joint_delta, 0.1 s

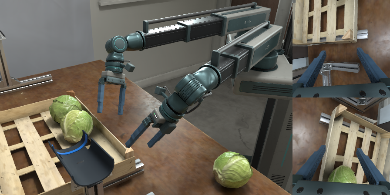R joints -45 184 191 28 -68 76, 591 515 194, -4 57 -82, 61 66 43, 80. L joints 62 71 90 30 -74 66, 449 672 191, 56 2 -83, -61 -67 -43, 80. Torso joints 661. Camera 309 1359 752, 15 -85 -50, -98 -19 1

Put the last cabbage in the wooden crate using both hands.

R471491491507496507500 L558491491506476474500
